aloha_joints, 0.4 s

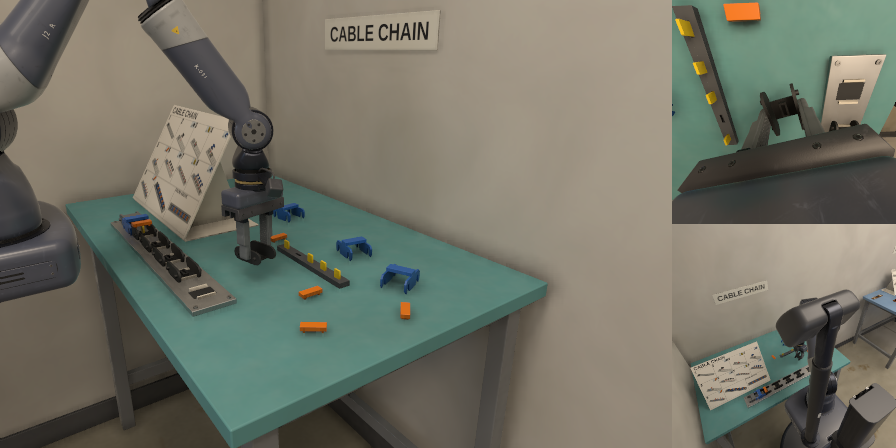R joints 19 47 98 0 36 56, 453 -134 66, -1 0 -100, -97 -26 1, 41. Torso joints 538. Base. Camera 64 -901 414, 57 75 -33, 80 -60 1
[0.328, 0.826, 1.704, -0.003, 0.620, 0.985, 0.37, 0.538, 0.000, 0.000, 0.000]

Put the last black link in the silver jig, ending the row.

[0.393, 0.688, 1.888, -0.043, 0.624, 1.124, 0.28, 0.537, 0.000, 0.000, 0.000]
